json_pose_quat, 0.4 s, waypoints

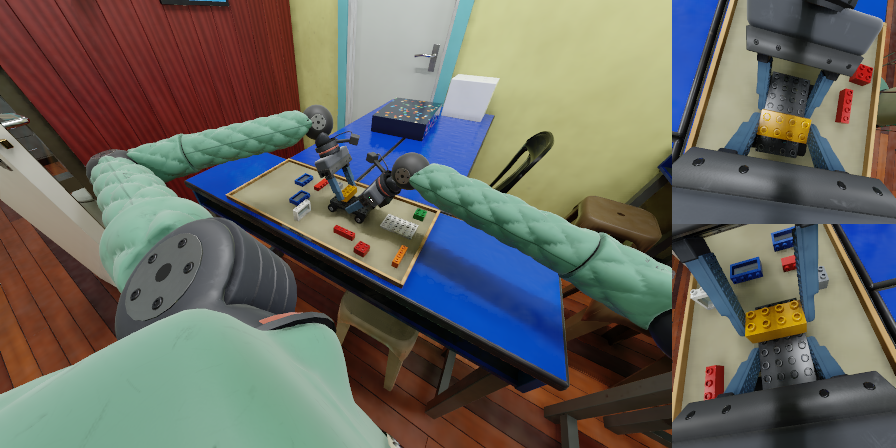R 476 494 789, -25 62 -74, 93 36 0, 63. L 463 527 822, 17 -45 -88, -93 -36 1, 63. Camera 105 76 1218, 42 60 -68, 82 -58 0
{"right": {"position": [0.476, 0.494, 0.789], "rotation": [0.297, -0.527, -0.771, -0.201], "gripper": 0.063}, "left": {"position": [0.463, 0.527, 0.822], "rotation": [0.143, 0.800, -0.545, 0.205], "gripper": 0.063}}

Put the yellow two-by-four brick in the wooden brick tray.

{"right": {"position": [0.476, 0.494, 0.788], "rotation": [0.296, -0.527, -0.771, -0.200], "gripper": 0.053}, "left": {"position": [0.464, 0.527, 0.826], "rotation": [0.143, 0.800, -0.546, 0.204], "gripper": 0.053}}
